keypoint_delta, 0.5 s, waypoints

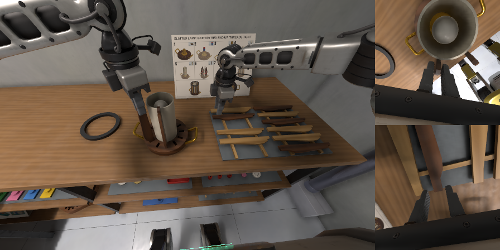R 132 358 416, 0 100 0, 6 0 -100, 31. L -133 231 273, -1 100 0, 61 1 -79, 14. Base. Head -5 48. Camera 427, 0 74 67, 100 0 0

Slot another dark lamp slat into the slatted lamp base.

R495541502501500499501500499 L500446500499499500499499500 B500500500
